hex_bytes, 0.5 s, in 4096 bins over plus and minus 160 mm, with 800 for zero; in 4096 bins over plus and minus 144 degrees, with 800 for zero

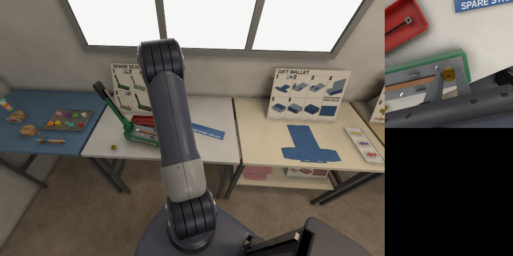R -124 693 566, 1 100 0, 97 -1 -23, 25. Base. Camera 1551, 0 77 64, 100 0 0

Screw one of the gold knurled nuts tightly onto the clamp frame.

85B6BF8708017FF736E10800800800
